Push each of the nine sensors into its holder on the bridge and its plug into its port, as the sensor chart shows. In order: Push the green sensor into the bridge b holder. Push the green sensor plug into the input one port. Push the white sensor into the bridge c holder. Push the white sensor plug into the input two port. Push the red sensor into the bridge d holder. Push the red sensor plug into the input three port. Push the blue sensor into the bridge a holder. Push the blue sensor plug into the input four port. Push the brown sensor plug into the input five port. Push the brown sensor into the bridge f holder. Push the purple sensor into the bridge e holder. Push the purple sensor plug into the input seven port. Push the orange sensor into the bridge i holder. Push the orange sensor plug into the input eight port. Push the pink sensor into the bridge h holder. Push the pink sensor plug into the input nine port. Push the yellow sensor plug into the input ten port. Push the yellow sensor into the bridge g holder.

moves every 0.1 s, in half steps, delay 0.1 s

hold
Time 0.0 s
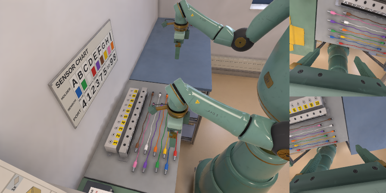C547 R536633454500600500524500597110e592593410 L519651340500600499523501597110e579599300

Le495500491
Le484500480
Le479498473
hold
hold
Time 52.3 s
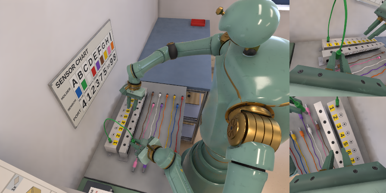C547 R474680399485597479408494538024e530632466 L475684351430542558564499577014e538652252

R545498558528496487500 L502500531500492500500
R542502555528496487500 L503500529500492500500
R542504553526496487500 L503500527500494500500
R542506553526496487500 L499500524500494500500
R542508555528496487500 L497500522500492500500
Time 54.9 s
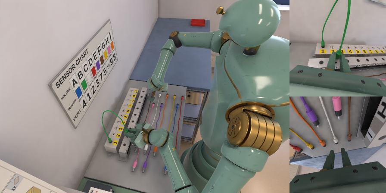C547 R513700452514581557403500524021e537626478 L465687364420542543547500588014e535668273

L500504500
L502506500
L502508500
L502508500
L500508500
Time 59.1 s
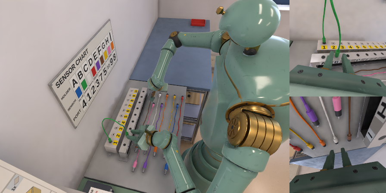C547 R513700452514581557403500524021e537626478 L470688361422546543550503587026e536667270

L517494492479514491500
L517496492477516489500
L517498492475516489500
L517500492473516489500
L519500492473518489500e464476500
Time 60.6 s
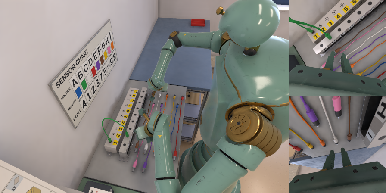C547 R513700452514581557403500524021e536626478 L484688356462590519588529537021e512654277

L509504495471518486500
L509504495471518488500
L508506497469518488500
L508508497471518486500
L508510497473518487500
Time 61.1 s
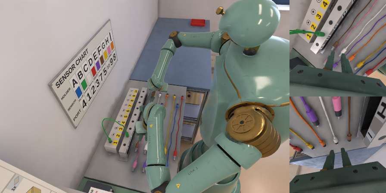C547 R513700452514581557403500524021e536626478 L486690356475597499596525514021e504649286

L508512497473518489500
L506512497473518489500
L506512497473516489500
L504514497475516489500
L504514498477516491500e482478534
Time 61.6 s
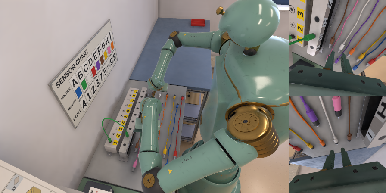C547 R513700452514581557403500524021e536626478 L487693355484596479599515494021e498645295

L504514498479514491500
L502512498481512492500e486480531
L502512498485510492500
L502510500489508495500e491488523
L502512500490506497500
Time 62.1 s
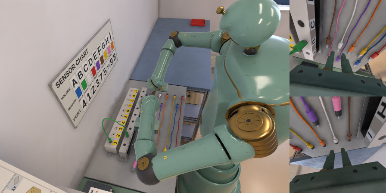C547 R513700452514581557403500524021e537626478 L488697355488593465598505480021e495640303

L502510500492506497500e494492515
L502510498494504497500
L502506500
L500502500498500500500
hold
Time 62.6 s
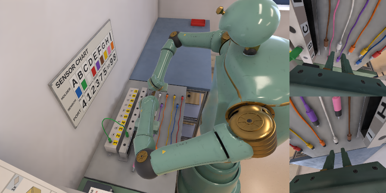C547 R513700452514581557403500524021e537626478 L488700355488591460597502477021e494640305

hold
L502500500
hold
hold
hold
L502498498
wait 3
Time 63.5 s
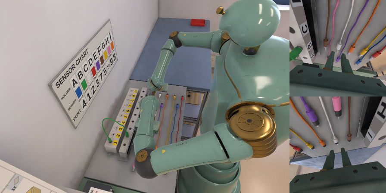C547 R513700452514581557403500524021e537626478 L488700355488591459597502477021e494640305

R500504500 L502504500
R500508500 L502508500
R502514498 L502514500
R502520498 L500520500
R500524498 L500526498
R500526498 L500528498
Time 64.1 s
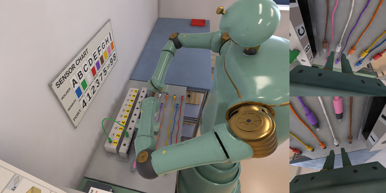C547 R513704452514581557403501524021e537629477 L488703355489591459597502477021e496643305

R502526498 L502526498
R502522498 L500522500
R502516498 L500516498
R500510498 L502510498
R500506498
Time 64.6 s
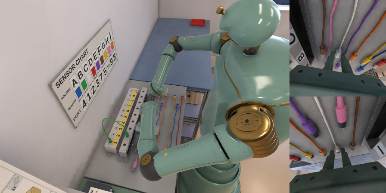C547 R513710452514581557403501524021e537633476 L488709354489591459597502477021e498647305

hold
L502500500
R502498500500500500479 L502500500500500500479
hold
hold
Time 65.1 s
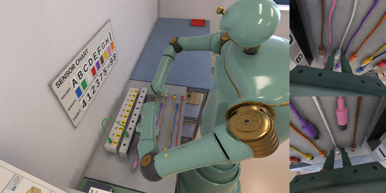C547 R513711451514581557403501524013e537633476 L489710354489591459597502477014e498647305

R500500500
hold
hold
hold
hold
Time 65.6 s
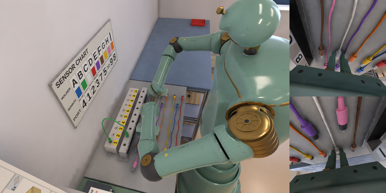C547 R513711451514581557403501524012e537633476 L489710354489591459597502477014e498647305

hold
L500498498
hold
hold
hold
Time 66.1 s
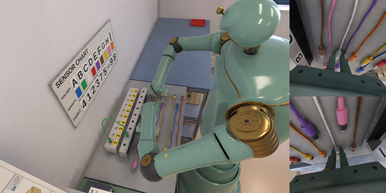C547 R513711451514581557403501524012e537633476 L489710354489591459597502477014e498647305

R500488498 L500490502502500500500
R500478498498500502500 L500480504
R500472496496500502500 L502474504504498500500e495490495
R499470494496502502500 L501474506506496503500
R495468493494502503500 L499472506510494503500
R495468489487502505500 L499472506511492505500
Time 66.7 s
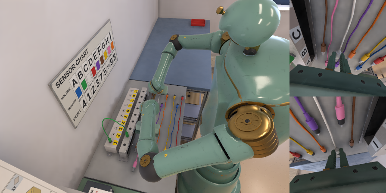C547 R513705450513583555403500524012e537628478 L489704355488592463598504479014e496644303

R495470487483502506500 L501472506515490506500
R492470487481502508500 L501472508519488506500
R484466480477504509500 L499472510521488507500
R477460471474504511500 L497472512523486509500
R468460464472504511500 L496470514525484509500
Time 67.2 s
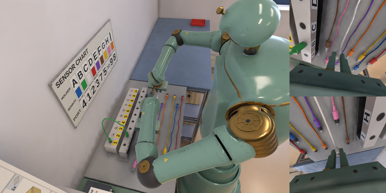C547 R509696446509592539404498527012e541624484 L488697357485596477599513490014e496642297

R461460457471504511500 L496472516527484509500
R450458450470504512500 L496474516527484509500
R443458443470504512500e491504491 L496474516527484511500e513514473
R437462438468504512500 L494474517529484512500
R434468433468504514500 L494478517529482512500
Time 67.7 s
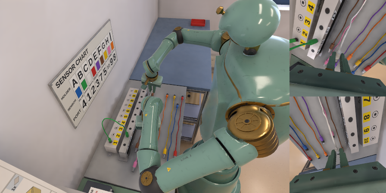C547 R497685433500599513405496531012e540624482 L487690361478598498597522509014e499644290

R432476433468504514500 L494482517529482512500
R436486432466504514500 L496486516531482512500
R438494430466506514500 L498490514531482510500
R440498430466506516500 L499492512529482510500
R436500428466504516500 L497494512529482512500
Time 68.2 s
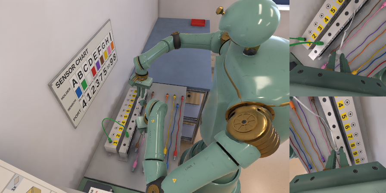C547 R480681414489598484407496537012e535630475 L486686365467592519591526532014e505649283

R434502428468504514500 L497496512531484512500
R435504426468506514500 L497494510531484512500
R438506426468506514500 L499494510529482512500
R442510428468504514500 L499494510529482512500
R446510431468504514500 L499496510529484512500
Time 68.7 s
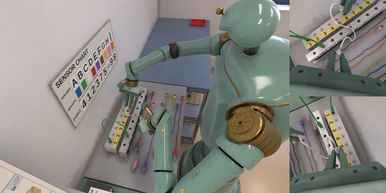C547 R463681394477587457409497542012e531639463 L485685368453581536581524553014e513655277

R451508436470506514500 L499496508527484511500
R461506443472506515500 L499496508527484511500
R470508450472506513500 L499498508527484509500
R477510457474504511500 L499498506525486509500
R483512462479504509500 L499498506523486509500
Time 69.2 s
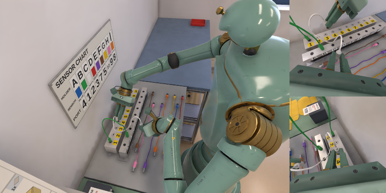C547 R451683379466570437411499546012e532648453 L484684370440566546570516569014e521660274

R486514464483502508500 L499498506523486509500
R490514469487502506500 L499498506523486509500
R491514475492502503500 L500498504521488509500
R493514477496500502500 L502498504519488508500
R494514479 L502498504517490508500
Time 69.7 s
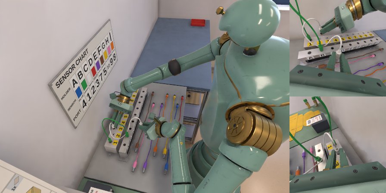C547 R448687371462559429412500548012e532652445 L484684371430551550560506579014e529665273

R496512483 L502498504515490506500
R495510487 L500498502513492506500
hold
R500502498
hold
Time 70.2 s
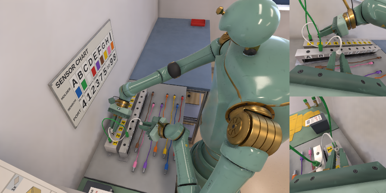C547 R446689367462559429412500547012e531652442 L484684372424542550555500584014e533668273

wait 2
R502502502
R502504502
R500506502498502500500
R500506502
R500506502
